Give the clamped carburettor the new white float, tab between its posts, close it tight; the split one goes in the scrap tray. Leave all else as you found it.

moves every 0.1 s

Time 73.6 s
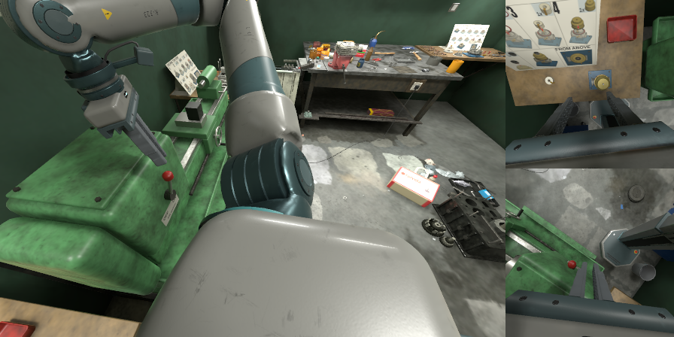C548 R450580328518598506534500406000e494514388 L380617190500600499504501600070e403558109 E420548

R539493513506500482486e497492496 L518434501500491500500e499464502
R524495508504500487500e494492495 L525436500500491500500
R511497503e495495497 L531440498500491500500
R504498500e496498498 L538444498500491500500
Re497499499 L541448499500491499500
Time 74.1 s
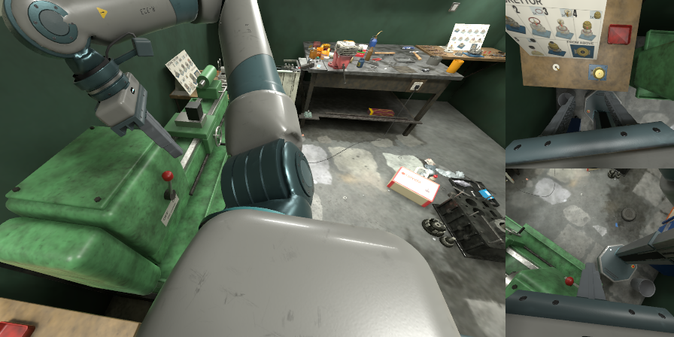C548 R458579331531594510533499406000e493512387 L390592190499600499492500600070e404543108 E420548

L537457500499492499500
L529468500499494499500
L517482500
L508492499
hold
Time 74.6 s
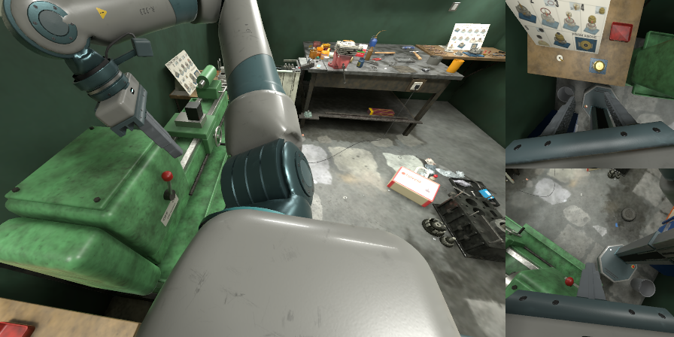C548 R458579330531594510533499406000e493512387 L401580190499600499484501599070e404534109 E420548

hold
hold
hold
hold
L501500499
R501500499 L500500498
